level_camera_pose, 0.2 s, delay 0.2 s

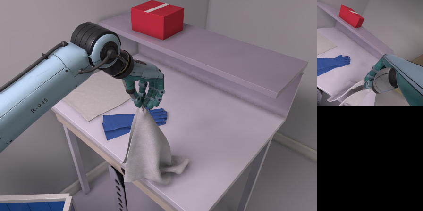R -49 444 597, 4 100 6, 65 -7 76, 0, tips 18 47 149, 25 63 150, 4 59 150, -15 57 145, -33 60 130. Camera 788, 0 61 79, 100 0 0
R488611399504600506565493576000t500500500i500500500m500500500r500500500l500500500

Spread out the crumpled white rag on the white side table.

R497587383504600505567494574000t501518494i499490497m501494497l500501500
